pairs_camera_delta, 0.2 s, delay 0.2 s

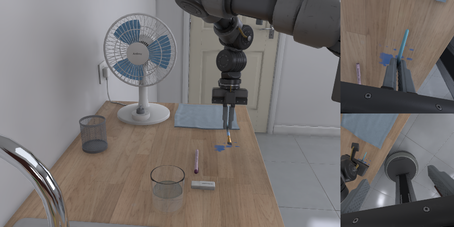R 336 -314 1089, 0 92 38, 77 -24 59, 110. L 188 38 1065, -2 98 19, 99 4 -10, 5. Camera 507, 0 -92 -38

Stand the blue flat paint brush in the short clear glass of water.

R: position x=-1 y=+0 z=-1 rotation rx=+0.1 ry=+0.0 rz=+0.0 | L: position x=-29 y=-26 z=-62 rotation rx=+10.0 ry=+3.1 rz=-1.7 grip=-5
